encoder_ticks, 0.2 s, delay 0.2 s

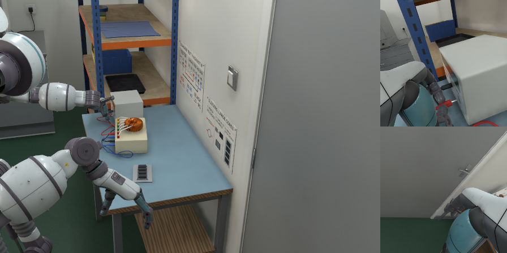R joints 63 55 -50 123 45 -86 55, 631 -221 1103, 0 0 -100, 100 0 0, 119, tips 21 -14 152, 30 130 154, 6 130 154. L joints -42 28 45 113 1 -77 114, 99 827 838, 21 29 -93, 54 -83 -14, 0, tips 26 -43 133, 27 -69 135, 9 -56 78. Torso joints 554. Base. Camera 1032 -1162 1974, -19 86 -48, 97 24 4
2760,2674,1479,3450,2563,1065,2673,119,21,-14,152,30,130,154,6,130,154,1569,2369,2559,3335,2059,1168,3345,0,26,-43,133,27,-69,135,9,-56,78,554,0,0,2048

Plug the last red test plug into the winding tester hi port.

2755,2673,1476,3447,2562,1068,2673,119,21,-13,152,30,130,154,6,130,155,1568,2379,2552,3326,2060,1168,3352,0,26,-48,131,28,-63,132,9,-56,78,556,0,0,2048
